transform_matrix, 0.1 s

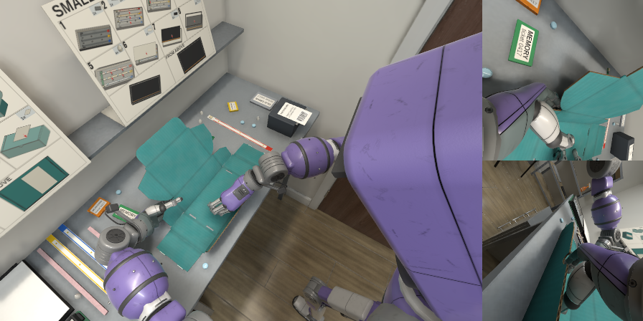R 505 -44 866, 55 5 -83, 0 100 6, 60, tips 10 9 125, 19 83 125, 4 84 125, -13 85 122. L 611 59 911, -26 -96 -13, -55 4 83, 48, tips 15 -14 124, 22 -76 125, 4 -80 126, -13 -83 122. Base. Camera 253 192 1620, 34 -44 -83, -79 -62 0
right matrix: -0.835 -0.004 0.550 0.505 0.029 0.998 0.050 -0.044 -0.549 0.058 -0.834 0.866; gripper: 0.060; thumb: 0.010 0.009 0.125; index: 0.019 0.083 0.125; middle: 0.004 0.084 0.125; ring: -0.013 0.085 0.122
left matrix: 0.793 -0.551 -0.259 0.611 -0.284 0.040 -0.958 0.059 0.538 0.833 -0.125 0.911; gripper: 0.048; thumb: 0.015 -0.014 0.124; index: 0.022 -0.076 0.125; middle: 0.004 -0.080 0.126; ring: -0.013 -0.083 0.122
base: 0.000 0.000 0.000

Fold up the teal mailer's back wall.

right matrix: -0.848 -0.007 0.531 0.507 0.022 0.999 0.049 -0.045 -0.530 0.053 -0.846 0.849; gripper: 0.053; thumb: 0.016 0.017 0.124; index: 0.021 0.079 0.125; middle: 0.004 0.081 0.125
left matrix: 0.800 -0.541 -0.260 0.612 -0.278 0.050 -0.959 0.060 0.532 0.839 -0.110 0.910; gripper: 0.045; thumb: 0.015 -0.015 0.125; index: 0.021 -0.075 0.125; middle: 0.004 -0.075 0.125; ring: -0.014 -0.077 0.120
